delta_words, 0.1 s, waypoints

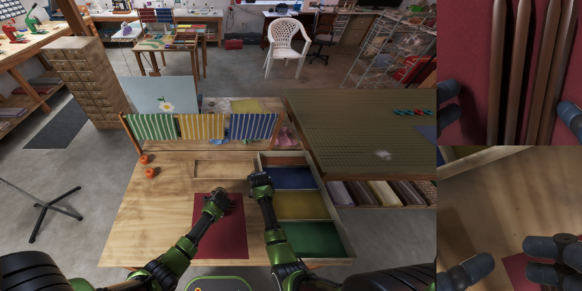R 188 865 444, -1 100 0, -23 0 -97, 22, tips 0 -20 130, 12 19 131, -12 19 131. L 7 920 382, 0 100 0, 0 0 100, 84, tips 0 51 146, 12 -51 147, -12 -50 146. Base. Head 0 48. Camera 941, 0 74 67, 100 0 0

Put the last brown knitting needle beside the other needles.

R open 1t500500500i500499500m500500500 L right 0 tipaway 0 close 8t500496500i500504500m500504500 B500500500 E499500
